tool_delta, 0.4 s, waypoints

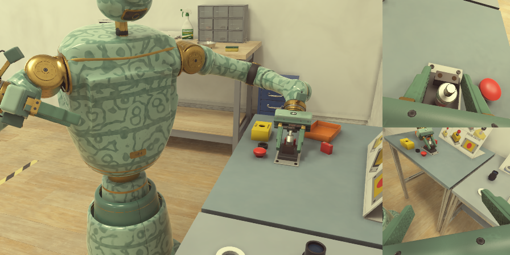R -252 245 654, 84 47 26, 45 -35 -82, 110. L 287 454 945, -27 62 -74, -94 0 35, 50. Base. Camera 1345, -1 38 93, 100 2 0

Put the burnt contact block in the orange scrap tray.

R500500500 L500500499500500500470 B500500500
